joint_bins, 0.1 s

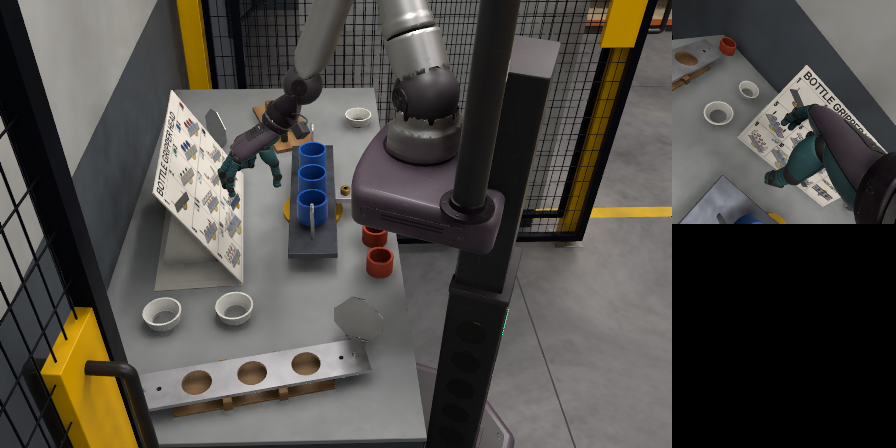R joints 41 37 39 138 -20 -15 -29, 389 57 227, 0 0 -100, 81 59 0, 79, tips 15 -1 124, 24 93 125, 7 94 125, -10 40 66, -21 39 59. Torso joints 857. Base. Camera -166 1029 1033, 28 -72 -63, -93 -36 0

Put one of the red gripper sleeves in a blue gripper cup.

118 127 127 128 130 127 126 193 128 133 128 128 126 128 128 126 128 128 128 127 128 128 128 128 128 128 128
